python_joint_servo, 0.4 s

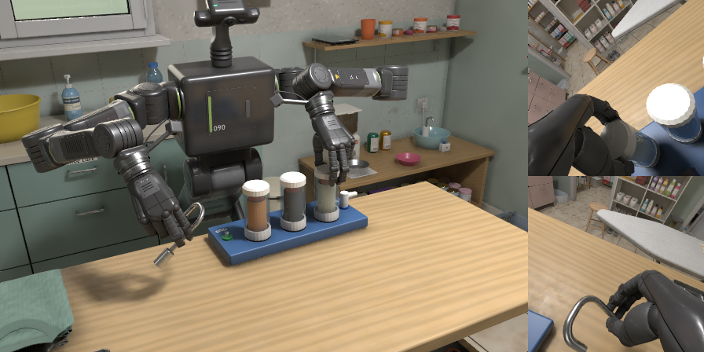R joints 84 60 -64 92 -100 65 -144, 585 -292 115, -1 33 -94, 100 0 -1, 3, tips 14 37 123, 24 54 124, 4 56 125, -10 43 56, -22 42 51. L joints 103 31 -82 108 63 -90 75, 514 73 139, 0 0 -100, -100 0 0, 50, tips 15 -10 125, 24 -75 126, 6 -75 126, -10 -43 56, -22 -42 51. Torso joints 229. Camera 1400 -473 576, -85 37 -39, 41 91 -3
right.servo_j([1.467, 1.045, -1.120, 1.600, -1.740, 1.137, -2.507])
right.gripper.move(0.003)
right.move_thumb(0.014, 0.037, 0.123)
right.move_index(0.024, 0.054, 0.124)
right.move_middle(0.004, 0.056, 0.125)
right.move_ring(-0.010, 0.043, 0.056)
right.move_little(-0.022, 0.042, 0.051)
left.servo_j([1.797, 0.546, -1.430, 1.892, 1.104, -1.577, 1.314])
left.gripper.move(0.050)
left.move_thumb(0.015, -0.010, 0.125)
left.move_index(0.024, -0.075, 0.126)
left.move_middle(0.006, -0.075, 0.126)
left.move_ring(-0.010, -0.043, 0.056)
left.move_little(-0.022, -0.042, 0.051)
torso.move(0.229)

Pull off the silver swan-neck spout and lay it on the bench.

right.servo_j([1.533, 0.927, -1.216, 1.516, -1.975, 1.231, -2.549])
right.gripper.move(0.000)
right.move_thumb(0.017, 0.062, 0.113)
right.move_index(0.021, 0.042, 0.119)
right.move_middle(0.005, 0.043, 0.118)
left.servo_j([1.795, 0.545, -1.430, 1.891, 1.107, -1.577, 1.313])
left.gripper.move(0.035)
left.move_thumb(0.017, -0.041, 0.119)
left.move_index(0.022, -0.059, 0.122)
left.move_middle(0.006, -0.060, 0.121)
left.move_ring(-0.010, -0.043, 0.055)
left.move_little(-0.021, -0.041, 0.051)
